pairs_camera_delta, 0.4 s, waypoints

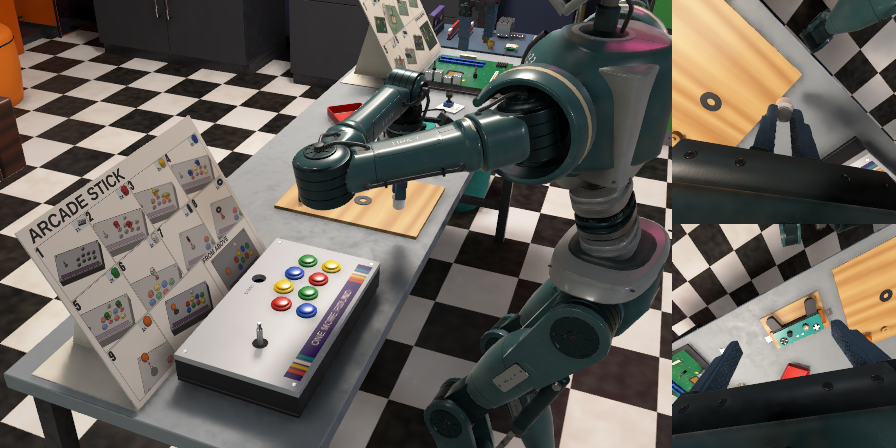R 303 -401 1571, -1 85 53, -59 42 -69, 110. L 121 -64 1395, -1 85 53, 10 53 -84, 17. Base. Camera 1629, 1 -85 -53

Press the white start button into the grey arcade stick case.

R: position x=+0 y=+0 z=+0 | L: position x=-106 y=+37 z=-91 rotation rx=-0.2 ry=+0.0 rz=-0.1 grip=-17 | base forward=+0 left=+0 turn_left=+0.0
